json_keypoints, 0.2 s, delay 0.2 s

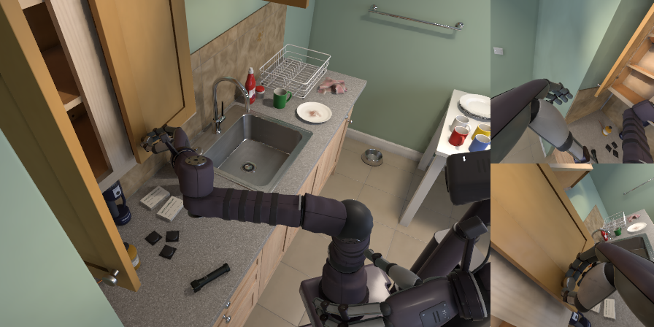R 601 -469 1482, 75 -57 -34, -61 -80 0, 20, tips 15 27 139, 22 60 140, 4 62 140, -12 57 136, -28 60 121. L 295 66 1574, 38 -72 -58, -88 -48 1, 114, tips 15 24 137, 21 -109 141, 4 -109 141, -13 -110 136, -28 -111 118. Camera 528 279 2095, -19 -69 -70, -97 25 1
{"right": {"points": [511.1, -400.6, 1522.0, 613.1, -453.1, 1481.5, 589.1, -484.6, 1481.5], "thumb": [15.4, 26.6, 138.7], "index": [21.6, 60.0, 140.0], "middle": [3.7, 62.3, 139.8], "ring": [-12.2, 57.2, 136.0], "little": [-27.5, 59.7, 120.6]}, "left": {"points": [248.6, 152.1, 1643.3, 235.5, 34.1, 1574.0, 353.6, 97.9, 1573.0], "thumb": [15.0, 24.4, 137.4], "index": [21.0, -109.3, 140.6], "middle": [4.0, -109.3, 140.5], "ring": [-12.6, -110.0, 135.9], "little": [-28.1, -111.1, 118.1]}}

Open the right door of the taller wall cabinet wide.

{"right": {"points": [411.8, -396.1, 1522.1, 522.0, -423.6, 1481.5, 513.4, -446.8, 1481.3], "thumb": [18.2, 55.6, 128.6], "index": [19.4, 44.0, 133.0], "middle": [3.9, 51.2, 136.1], "ring": [-12.2, 57.1, 136.0], "little": [-27.5, 59.6, 120.6]}, "left": {"points": [246.8, 152.7, 1643.6, 233.9, 34.6, 1574.3, 352.0, 98.5, 1573.5]}}
